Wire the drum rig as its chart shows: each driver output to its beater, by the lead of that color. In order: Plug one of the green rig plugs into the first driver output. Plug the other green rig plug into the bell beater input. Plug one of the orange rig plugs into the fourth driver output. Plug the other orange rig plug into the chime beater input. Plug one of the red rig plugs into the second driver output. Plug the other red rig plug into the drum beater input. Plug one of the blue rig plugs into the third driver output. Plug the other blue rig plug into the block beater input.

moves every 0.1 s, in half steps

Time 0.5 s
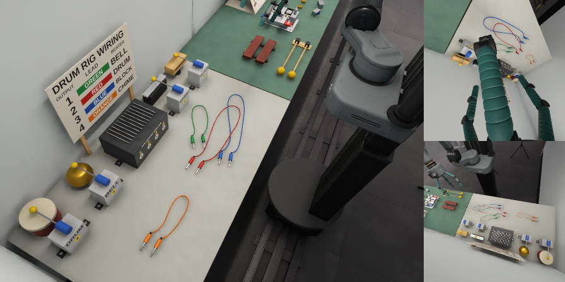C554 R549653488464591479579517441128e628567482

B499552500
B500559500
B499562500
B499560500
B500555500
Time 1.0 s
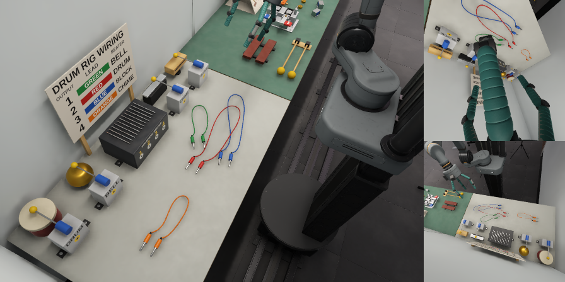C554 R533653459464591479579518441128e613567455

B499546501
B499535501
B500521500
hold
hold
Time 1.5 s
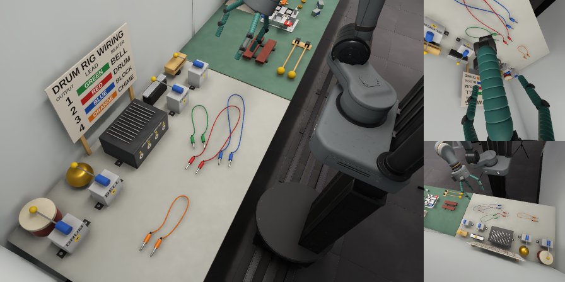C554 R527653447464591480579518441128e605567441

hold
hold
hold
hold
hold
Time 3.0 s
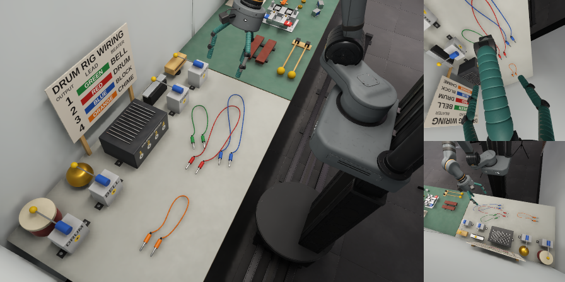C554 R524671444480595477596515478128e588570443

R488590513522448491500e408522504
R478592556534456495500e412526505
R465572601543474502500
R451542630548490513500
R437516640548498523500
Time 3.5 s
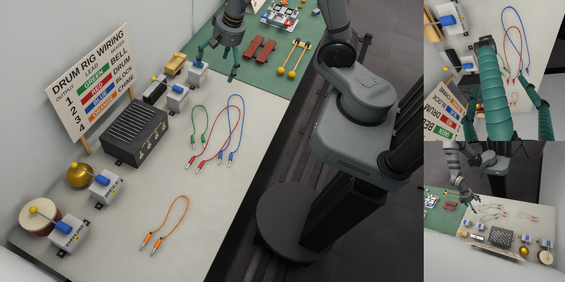C554 R515689466483598505598516511128e568576446

R423498632543500532500
R410486612537496537500
R401476586529490541500
R398472557521486543500
R400468528511480546500e486514522
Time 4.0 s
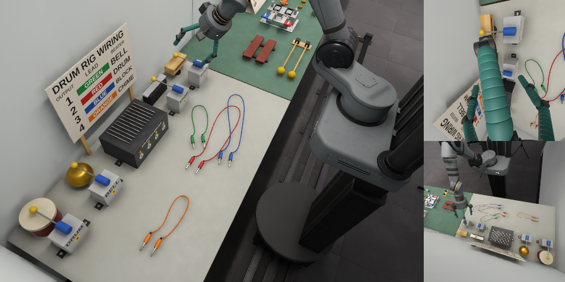C554 R490686489450583525586543526128e563580451

R406468496500472544500e487514525
R415474457488466540500e485518527
R423476429481460536500e483522527
R429478408477450531500e476530529
R432482393478440526500e465542531
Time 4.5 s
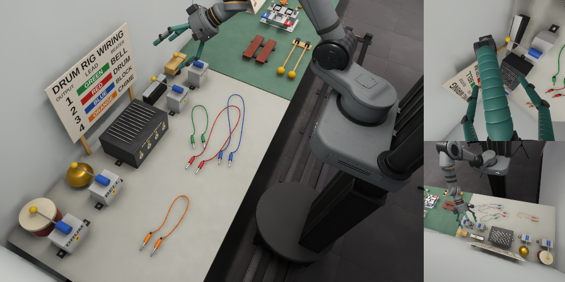C554 R469681472424564490554571545128e557586458

R440490389483432523500e455554531
R460502393490430517500e450562528
R488518402493430510500e452566524
R519532414495432504500e456568522
R544544430498436496500e463566517
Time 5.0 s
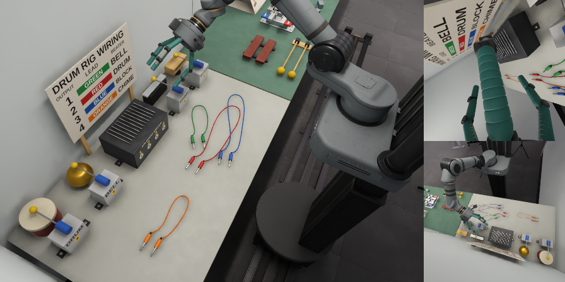C554 R465685446441555440513579560128e544602464

R562554446500442490500e468562513
R576560461502446487500e471558509
R581560478505452484500
R583558492505456479500
R580552502507462480500
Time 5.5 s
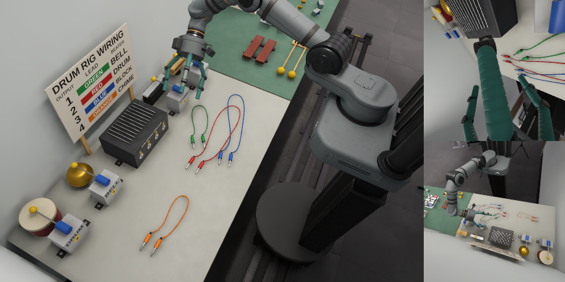C554 R486701439482562424495577564128e537618467

R574548510509468482500
R565540513507472483500
R554532515506476485500e486532492
R541524515507482488500
R527516510506488489500
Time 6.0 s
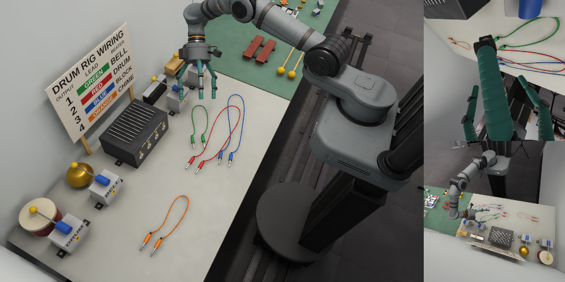C554 R501710443508568427491574567128e535627467

R517510507
R508504503501498498500
hold
hold
R500500500
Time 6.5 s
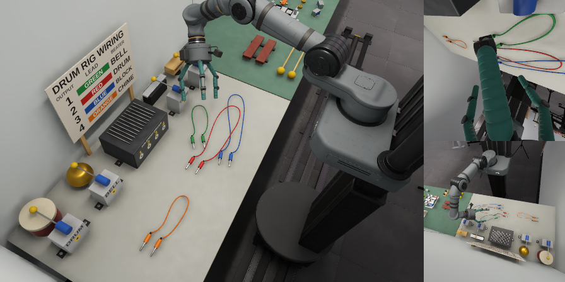C554 R502710443510568427491573567128e534628467

hold
hold
hold
R499500502
hold
hold
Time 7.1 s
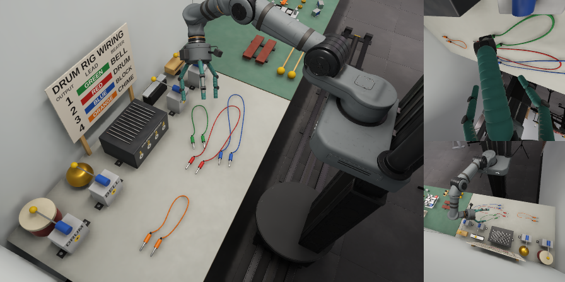C554 R502710444510568427491573567128e534628467

hold
R502518494500500500460
R502538487500500500460
R503554480500500500460
R501562478502500501460
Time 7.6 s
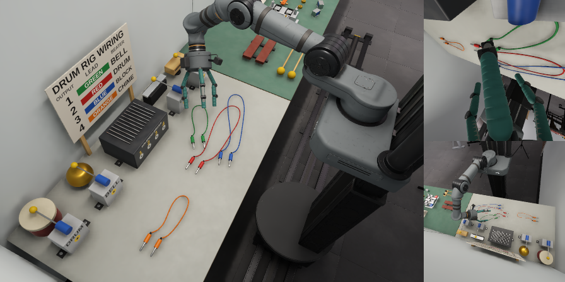C554 R503719440510568427491574567108e533632466

R503562480502500501460
R501554481502500501460
R501544486502500501460
R500534490501500498460
R499518494501500498460
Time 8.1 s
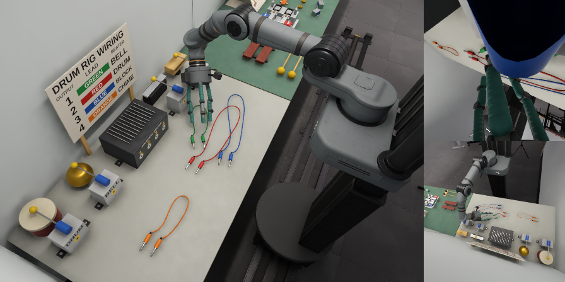C554 R504731436511568427490573567062e532641465

R498506499502500501467
R500500500
hold
hold
R502508484500500500496
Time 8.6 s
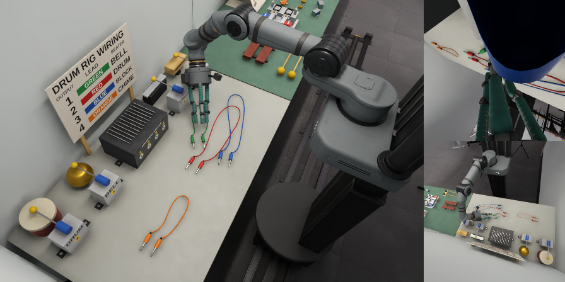C554 R503732436510568428490573568033e531641464

R504516468
R505524456
R504526458
R503528465
R503526475500500500496
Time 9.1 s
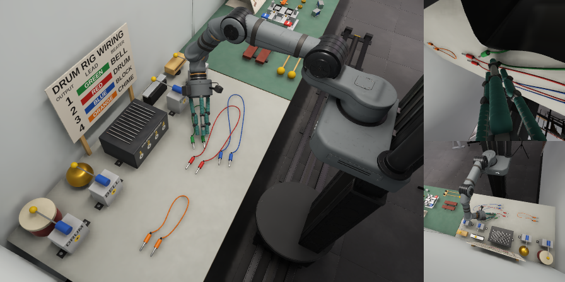C554 R505738426510568428490573568029e529641460

R502520487
R501514496
R497508500
R497508500500502500474
hold
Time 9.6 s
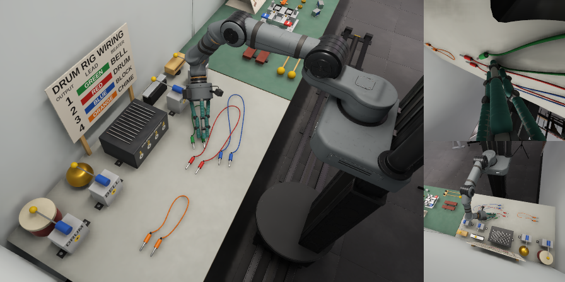C554 R505741425511568427491573567020e528644459

R496508499
hold
hold
hold
hold
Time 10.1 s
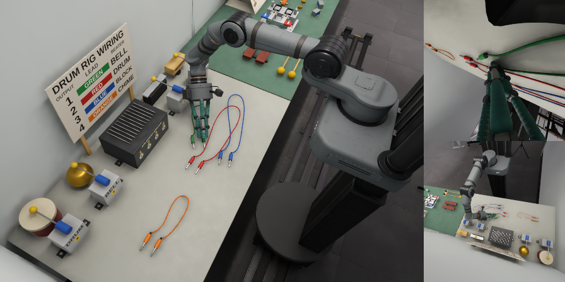C554 R505741425511568427491573567017e528644459

R497498498
R497488498
R500472497
R502464501
R502476501
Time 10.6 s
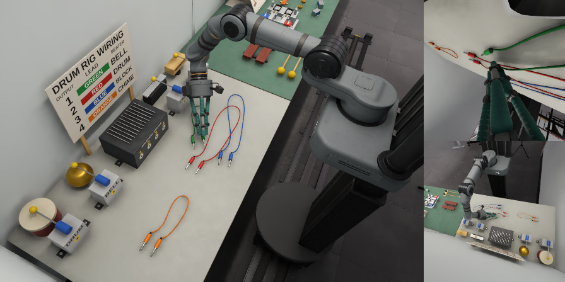C554 R505735425510569428490573568017e528638459

hold
R500500500
hold
hold
hold
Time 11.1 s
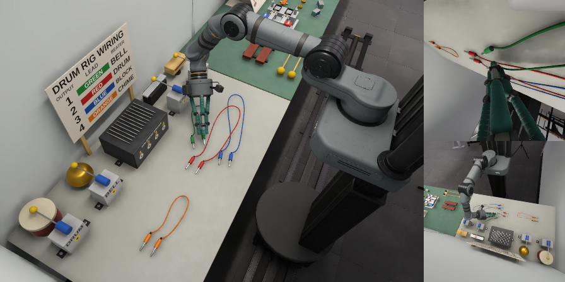C554 R505735425510568427491573567017e528638459

hold
hold
hold
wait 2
R494488491500512500500
R489476482500524500500
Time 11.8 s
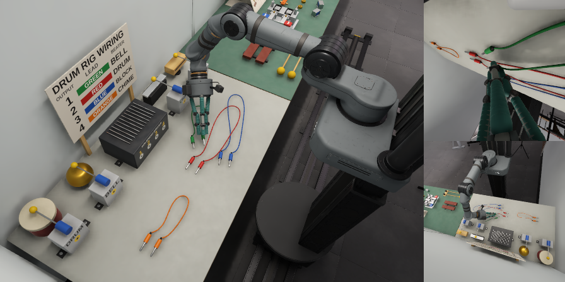C554 R504734424508568427493573568017e528636460

R487472478500534500500
R486476475500536500500
R485482474499538502500
R483484473497538500500
R483488473498538499500
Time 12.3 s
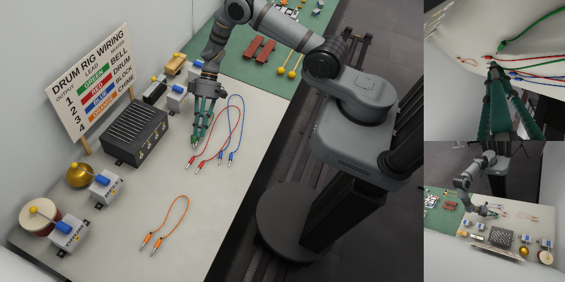C554 R500728417483568429515573566017e530622459

R484490471498538499500
R484492468500538500500
R481494471500538500500
R483496470497538500500
R481496469497540500500
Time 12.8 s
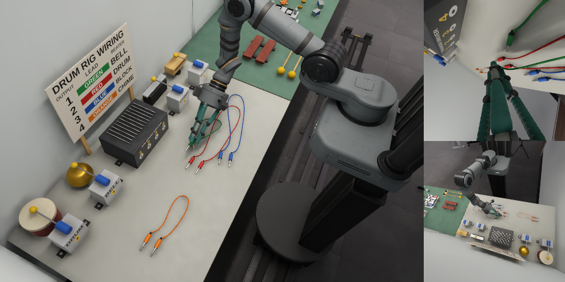C554 R496726409459568439538573556017e528617453

R480498470500540500500
R480500470500538500500
R480500470500538500500
R480502470500540500500
R480502470500540503500
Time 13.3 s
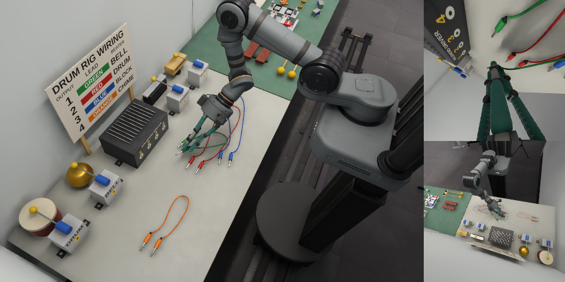C554 R491726401440568458556573539017e522618439

R481502469500540503500
R481502469500540500500
R480502470500540500500
R480502470500540500500
R478502469499540502500
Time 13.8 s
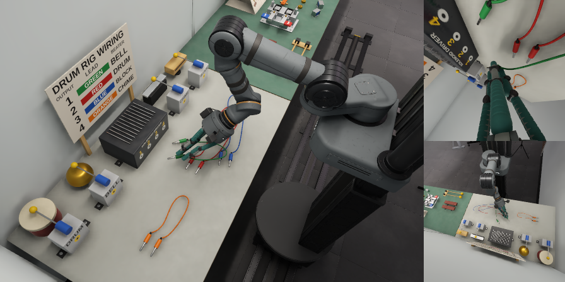C554 R486727393429568482566573517017e516622413

R475502469500540503500
R474502471502540501500
R473502473500542500500
R472502474500542500500
R471504476500542503500
